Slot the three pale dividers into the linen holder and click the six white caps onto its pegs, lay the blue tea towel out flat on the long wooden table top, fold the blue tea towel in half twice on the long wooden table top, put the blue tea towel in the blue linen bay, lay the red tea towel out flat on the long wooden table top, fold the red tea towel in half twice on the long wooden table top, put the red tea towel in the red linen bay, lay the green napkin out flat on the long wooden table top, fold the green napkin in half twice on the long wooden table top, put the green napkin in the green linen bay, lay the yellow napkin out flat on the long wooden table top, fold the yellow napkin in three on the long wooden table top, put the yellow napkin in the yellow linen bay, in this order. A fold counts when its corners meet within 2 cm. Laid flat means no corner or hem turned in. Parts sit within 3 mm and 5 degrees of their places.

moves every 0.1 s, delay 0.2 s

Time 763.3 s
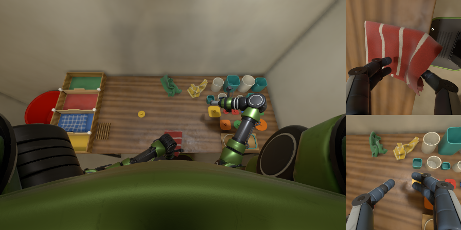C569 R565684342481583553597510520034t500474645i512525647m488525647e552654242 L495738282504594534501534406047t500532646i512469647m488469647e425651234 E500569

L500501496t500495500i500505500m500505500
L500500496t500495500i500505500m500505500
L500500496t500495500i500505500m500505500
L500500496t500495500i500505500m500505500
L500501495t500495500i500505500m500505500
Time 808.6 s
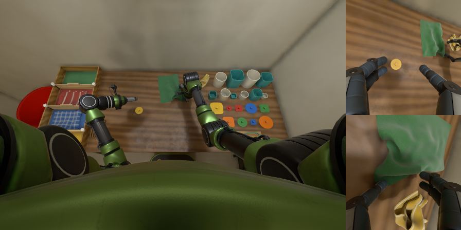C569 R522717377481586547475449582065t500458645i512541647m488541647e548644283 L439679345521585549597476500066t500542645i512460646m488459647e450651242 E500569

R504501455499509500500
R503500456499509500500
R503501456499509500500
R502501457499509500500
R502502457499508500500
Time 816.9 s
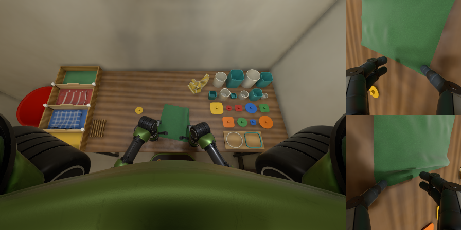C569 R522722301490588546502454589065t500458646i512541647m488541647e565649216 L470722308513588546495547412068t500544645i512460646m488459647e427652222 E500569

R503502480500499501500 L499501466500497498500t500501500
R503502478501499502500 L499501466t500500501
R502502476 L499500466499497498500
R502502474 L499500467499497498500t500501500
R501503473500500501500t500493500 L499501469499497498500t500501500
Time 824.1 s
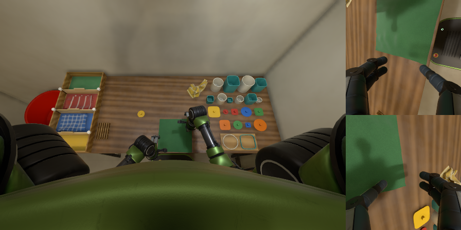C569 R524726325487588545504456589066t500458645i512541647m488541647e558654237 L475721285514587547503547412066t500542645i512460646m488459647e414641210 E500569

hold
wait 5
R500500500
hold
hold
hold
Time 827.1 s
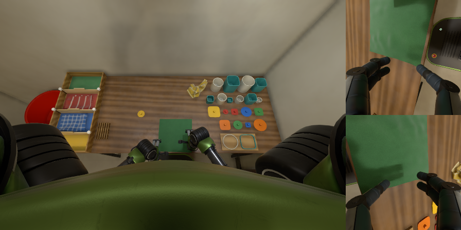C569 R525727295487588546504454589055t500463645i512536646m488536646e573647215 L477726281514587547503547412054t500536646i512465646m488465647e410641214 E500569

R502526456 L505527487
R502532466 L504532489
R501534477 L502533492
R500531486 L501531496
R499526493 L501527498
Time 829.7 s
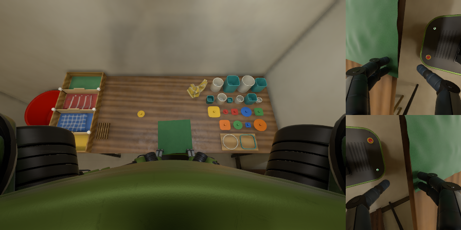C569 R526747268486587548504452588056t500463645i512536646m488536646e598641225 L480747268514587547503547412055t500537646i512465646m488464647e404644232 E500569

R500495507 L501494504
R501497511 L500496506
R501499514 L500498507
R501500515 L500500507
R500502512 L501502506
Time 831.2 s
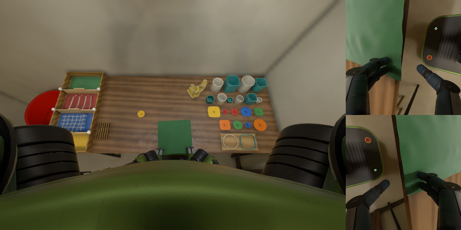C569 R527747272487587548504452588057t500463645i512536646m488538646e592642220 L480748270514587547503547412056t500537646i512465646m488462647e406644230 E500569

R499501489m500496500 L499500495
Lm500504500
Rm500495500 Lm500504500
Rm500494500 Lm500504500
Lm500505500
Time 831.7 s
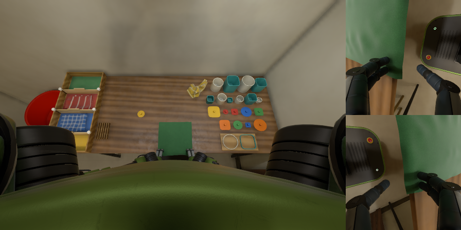C569 R526747269487587548504452588057t500463645i512536646m488538647e597641226 L480748269514587547503547412056t500537646i512465646m488463647e404644232 E500569

Rm500493500
hold
Rm500492500
R500500499501500500500 L500500500501500500500m500505499
R500499499502500500500m500492500 L500499500503500500500
R501498501505500500500 L500498501506500500500m500505499
R500497503508500500500m500493499 L501497503508500500500m500504500
R500497506508501500500 L501497506508499500500m500500501
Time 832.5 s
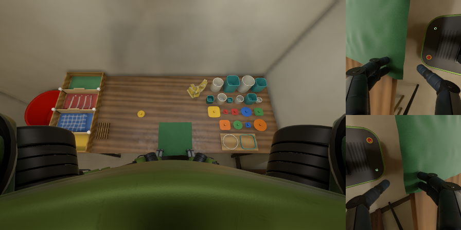C569 R526747268487586549504451587056t500463645i512536646m488536647e599641227 L480747269514587548503548412055t500537646i512465646m488465646e404644233 E500569

R500497509507501500500m500500499 L500497509507499500500m500497501
R500497512505501500500m500504500 L500498512
R500497515503500500500m500505500 L499498515503500500500
R500498516 L500498516
R501497516m500503500 L500498515m500499500
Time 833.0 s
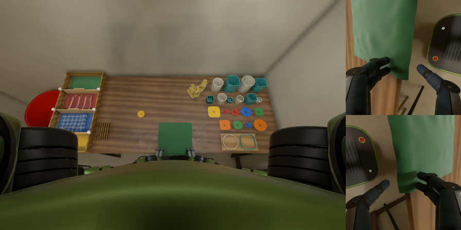C569 R526746271487581557505443582053t500463645i512536646m488532646e601641232 L480746271513582556503556417054t500537646i512465646m488466647e402644236 E500569

R500496514499500500500 L500496514499500500500
R500494512497500500500 L500494512497500500500
R499491510495500500500 L500490509495500500500
R500489507494500500500 L500488506494500500500
R500488505492499500500 L500487505493500500500
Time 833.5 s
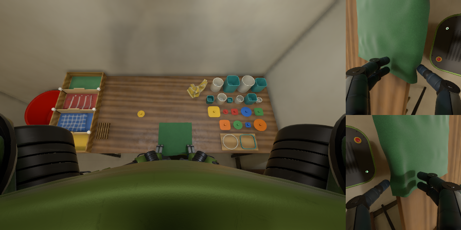C569 R526745277487581557505443582055t500463645i512536646m488536646e595641222 L480745277513582556503556417055t500537646i512465646m488465647e406644229 E500569

R500487505491499500500 L500487505491501500500
R500489507488499500500 L501489507488501500500
R500490509487499500500 L501490509486501500500
R500493510486499500500 L501493510485501500500
R500495511486499500500 L500495511486501500500
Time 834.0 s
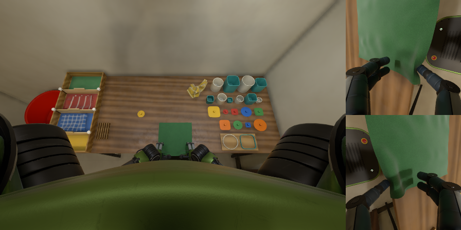C569 R527740279486587548504452588056t500463645i512536646m488536646e587642214 L480741279514587547503547412055t500537646i512464646m488464647e411644222 E500569

R500497510488499500500 L500498509489501500500
R500499507491500500500 L500499507492500501500
L500500504495500501500
R500500501497500499500
hold
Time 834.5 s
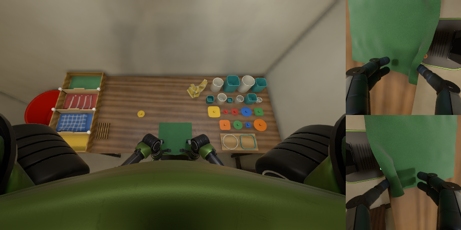C569 R526739282486594532503468595056t500463645i512536646m488536646e575646213 L480739282514594531502531405055t500537646i512464646m488464647e422647220 E500569

L500500500
R500500500
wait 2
R501501498501500500500 L499501498501500500500
R501501495502500500500 L499501495502500500500
R501502492504500500500 L498502491503500500500
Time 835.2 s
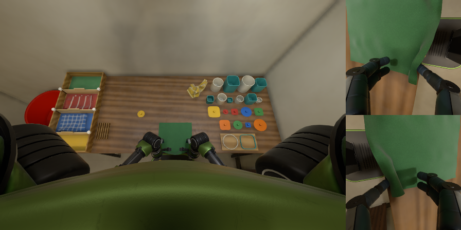C569 R526739283486595530502470596056t500463645i512536646m488536646e573646215 L480739283514595529501529404055t500537646i512464646m488464647e424648221 E500569

R501502489505500500500 L498503489504500500500
R501503486506501500500 L499504487506500500500
R501504484506501500500 L499504485507500500500
R501505484507501500500 L500505483507500499500
R501506483507500501500 L500505482507499499500
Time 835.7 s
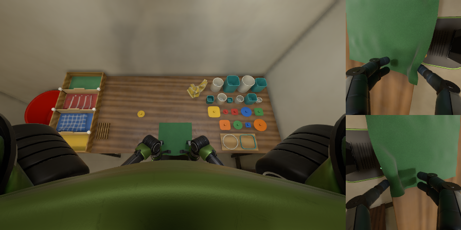C569 R527740280487593534503466594056t500463645i512536646m488536646e578645213 L480740280513594533502533406055t500537646i512464646m488464647e420647220 E500569

R500509484507500501500 L500508482507499499500
R499511484507500501500 L501511483507499499500
R499513487507500500500 L501513485506500499500
R500513489506500501500 L501514487505500499500
R500512492 L500512491504500500500
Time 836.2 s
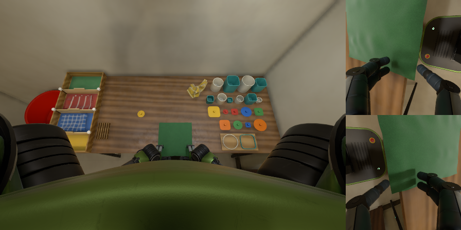C569 R527742274487589543503457590056t500463645i512536646m488536646e589642215 L480743274513590542503542409055t500537646i512464646m488464647e409644224 E500569

R500511495502500500500 L500510495
R499508497 L500507497
R499505498 L500504498
R499502496 L499503497
R499501494 L500502496
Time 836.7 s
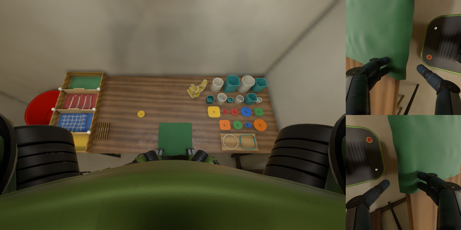C569 R527747271487587547504453588056t500463645i512536646m488536646e595642222 L480747270513587547503547412055t500537646i512464646m488464647e406644230 E500569

R499500493 L500501495
R499500493m500498501
Rm500497501 L500500497m500503499
Lm500504499
Rm500496500
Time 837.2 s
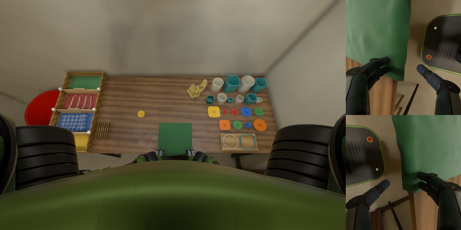C569 R526747269487587548503452588057t500463645i512536646m488538646e597641225 L480748269513587547503547412056t500537646i512464646m488462647e405644232 E500569

Rm500495500
Lm500503500
Rm500494499 Lm500504500
hold
hold
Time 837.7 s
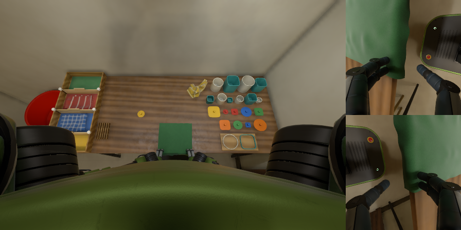C569 R526747268487587548503452588057t500463645i512536646m488538647e597641226 L480748269513587547503547412056t500537646i512464646m488463646e404644232 E500569

hold
Rm500495499
hold
Rm500495500
hold
R501501500500500500500t500496500i500504500m500500501 L500501500500500500500t500504500i500496500m500500501
R501501500505501500500t500494500i500506500m500503500 L500501500505500500500t500507500i500494500m500497501
R501502501510501500500m500504500 L499501501510499500500t500506500i500494500m500496501
R500502503514501500500m500504500 L499501504514499500500m500496500
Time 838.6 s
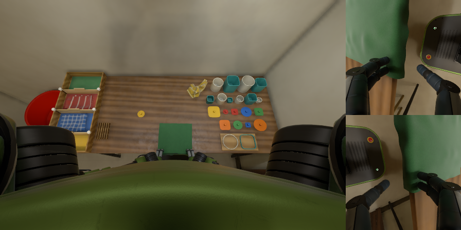C569 R526747268487587548503452588057t500462645i512536647m488536647e598641226 L480748269513587547503547412057t500537646i512464646m488463646e404644232 E500569

R500501507515501501500m500504500 L500501507516499499500
R499501512512501501500 L500501512
R499501517 L500501515507500499500
R499501519 L500500517
R500501519 L501500517
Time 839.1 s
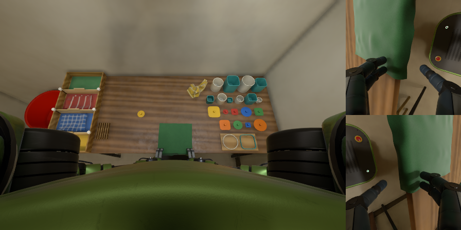C569 R527748270488578561505439579067t500457645i512542646m488541647e602641239 L480748271513579560504560420067t500543646i512458646m488459647e402644242 E500569

R500500518 L501500516
R500500519 L500500516
R500500520 L499500516
R500500519 L499499515
R500499513 L500498511
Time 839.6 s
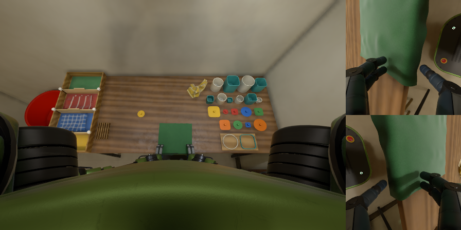C569 R527748278488577563505437577067t500457645i512542646m488542647e597642228 L480748278513577562504562422068t500543646i512458646m488459647e405645235 E500569

R500498507
R500497503
hold
Rt500504500
Rt500506500
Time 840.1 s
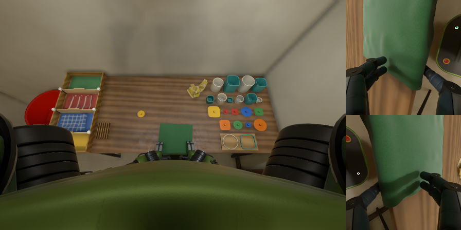C569 R527748282488577563505437577071t500454645i512542646m488542647e592643222 L480748281513577562504562422068t500543646i512458646m488459647e408645230 E500569

Rt500507501
Rt500508501
Rt500509500
R499499499t500509500 L500501498
R499500496t500510500 L500502496t500499499
R499501494 L500503492
R499501491t500509499 L500503489
R499501487t500508499 L500501485t500500501
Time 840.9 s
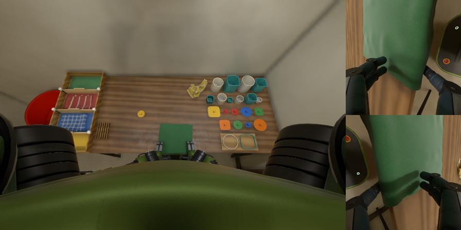C569 R527748282488576563505437577070t500455646i512542646m488542647e592643223 L480748281513577562504562422068t500543646i512458646m488459647e407645231 E500569

R499499484 L499499482
R500497480499500500500t500503499 L499498480
R500495478t500498500 L499498479
R500493477498500500500t500494500 L500498481
R500491478497499500500 L501498484
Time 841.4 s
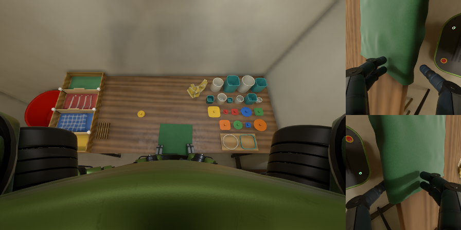C569 R526748277488576563505437577061t500464645i512542646m488542647e597642230 L480748275513577562504562422067t500543646i512458646m488458647e404644237 E500569

R501484484496499500500t500496500
R501477490494499500500 L500499494
R500470497493499500500
R499467503492500500500
R497470514492500500500
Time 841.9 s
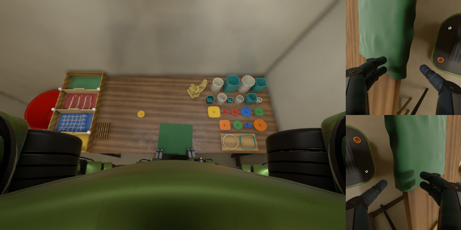C569 R528743269488579560506440580067t500458645i512542646m488542647e605640237 L482748270514577562503562422067t500543646i512458646m488459647e403644247 E500569

R496476524493500500500
R494480536494500500500
R492482546495499500500
R491484554495499500500 L500500500
R491487558496500500500
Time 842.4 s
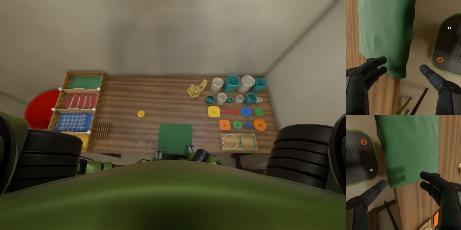C569 R525733275487585552504448585067t500458645i512542646m488542647e597639218 L480748270513577562504562422067t500543646i512458646m488459647e401644246 E500569

R490492561497500500500
R490497562497500500500
R489501563
R490503563
R490504562498500499500
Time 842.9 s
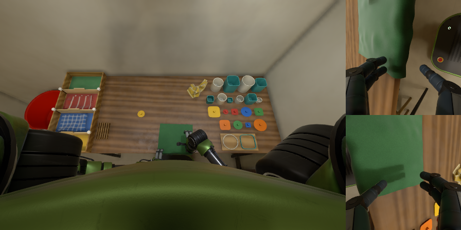C569 R522728297486587547504453588067t500457645i512542646m488542647e574647217 L480748270513577562504562422067t500543646i512458646m488459647e402644246 E500569

R490505560
R491507554
R494512544
R497516532
R499518521
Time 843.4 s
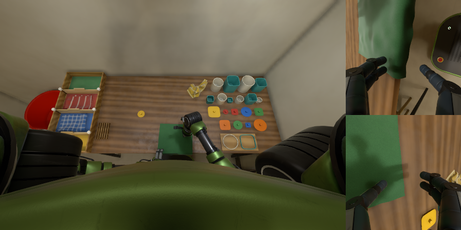C569 R518730320486588545503455589067t500457645i512542646m488542647e560653235 L480748269513577562504562422067t500543646i512458646m488458647e402644246 E500569

R500517512
R500514506
R500509503
R501506501
R501503502
